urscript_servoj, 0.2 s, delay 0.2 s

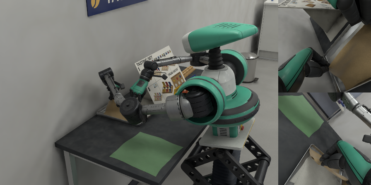R joints 90 45 -82 110 93 -55 -30, 471 -15 916, 17 2 -99, 2 100 2, 0, tips 11 41 126, 22 48 125, 3 51 126, -10 43 56, -22 42 51. L joints 80 13 -57 61 77 -68 -61, 652 -21 914, 34 2 -94, 3 100 3, 0, tips 17 -45 124, 26 -51 126, 6 -43 123, -10 -43 56, -22 -41 51. Torso joints 211. Base. Camera -283 1263 1676, 46 -78 -42, -87 -49 -3
servoj([1.5621, 0.7838, -1.4251, 1.9197, 1.6269, -0.9635, -0.5263]) # right
rq_move(255) # right
set_thumb([0.011, 0.041, 0.126]) # right
set_index([0.022, 0.048, 0.125]) # right
set_middle([0.003, 0.051, 0.126]) # right
set_ring([-0.010, 0.043, 0.056]) # right
set_little([-0.022, 0.042, 0.051]) # right
servoj([1.3877, 0.2232, -0.9893, 1.0712, 1.3409, -1.1938, -1.0678]) # left
rq_move(255) # left
set_thumb([0.017, -0.045, 0.124]) # left
set_index([0.026, -0.051, 0.126]) # left
set_middle([0.006, -0.043, 0.123]) # left
set_ring([-0.010, -0.043, 0.056]) # left
set_little([-0.022, -0.041, 0.051]) # left
set_torso([0.211])
set_base([0.000, 0.000, 0.0000])

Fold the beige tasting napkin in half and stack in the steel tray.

servoj([1.5263, 0.8521, -1.4147, 1.9425, 1.6399, -0.9410, -0.5896]) # right
set_thumb([0.017, 0.069, 0.115]) # right
set_index([0.020, 0.037, 0.121]) # right
set_middle([0.005, 0.038, 0.119]) # right
set_ring([-0.010, 0.043, 0.055]) # right
set_little([-0.021, 0.041, 0.051]) # right
servoj([1.3914, 0.1656, -1.0086, 1.0155, 1.3135, -1.1694, -1.0665]) # left
set_thumb([0.016, -0.054, 0.121]) # left
set_index([0.022, -0.042, 0.123]) # left
set_middle([0.006, -0.041, 0.123]) # left
set_ring([-0.010, -0.044, 0.056]) # left
set_little([-0.021, -0.041, 0.051]) # left
